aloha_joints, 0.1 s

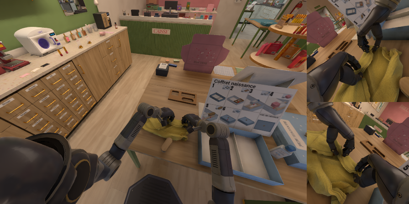R joints 27 10 -33 104 25 -71 -12, 484 -94 29, 6 20 -98, 91 40 14, 14, tips 16 36 122, 21 64 124, 4 66 124, -13 64 121, -28 66 109. L joints 16 18 -36 95 31 -68 -14, 488 9 27, 1 -21 -98, -77 62 -14, 15, tips 16 -35 122, 21 -64 125, 4 -66 124, -13 -64 121, -28 -66 109. Torso joints 579. Base. Head 14 48. Camera 110 19 620, 65 17 -74, 25 -97 0
[0.281, 0.322, -0.629, 1.665, 0.548, -1.194, -0.252, 0.15, 0.016, -0.035, 0.122, 0.021, -0.064, 0.125, 0.004, -0.066, 0.124, -0.013, -0.064, 0.121, -0.028, -0.066, 0.109, 0.463, 0.174, -0.578, 1.819, 0.438, -1.234, -0.218, 0.15, 0.016, 0.036, 0.122, 0.021, 0.064, 0.124, 0.004, 0.066, 0.124, -0.013, 0.064, 0.121, -0.028, 0.066, 0.109, 0.579, 0.000, 0.000, 0.000, 0.251, 0.830]

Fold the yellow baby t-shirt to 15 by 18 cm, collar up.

[0.269, 0.369, -0.627, 1.673, 0.562, -1.254, -0.227, 0.21, 0.015, -0.026, 0.124, 0.021, -0.067, 0.126, 0.004, -0.067, 0.125, -0.013, -0.068, 0.121, -0.028, -0.070, 0.109, 0.447, 0.216, -0.582, 1.841, 0.422, -1.296, -0.170, 0.14, 0.016, 0.035, 0.122, 0.021, 0.064, 0.125, 0.004, 0.066, 0.124, -0.013, 0.064, 0.121, -0.028, 0.065, 0.109, 0.580, 0.000, 0.000, 0.000, 0.251, 0.830]
